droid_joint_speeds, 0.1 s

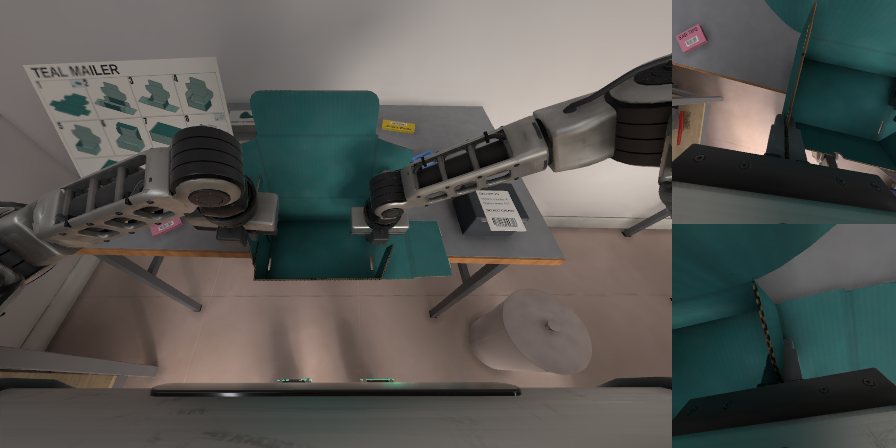R joints 87 22 -125 103 62 -55 93, 414 -85 17, 22 1 -98, 1 -100 0, 2. L joints 51 38 -64 134 51 -115 78, 339 151 154, 24 14 -96, 1 -99 -14, 2. Torso joints 460. Base. Head 0 56. Camera 110 0 521, 56 0 -83, 0 -100 0

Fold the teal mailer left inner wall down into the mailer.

[0.00, 0.00, 0.00, 0.00, 0.00, 0.00, 0.00, 1.00, 0.00, 0.00, 0.00, 0.00, 0.00, 0.00, 0.00, 0.99, 0.000, 0.000, 0.000, 0.00, 0.00, 0.00]
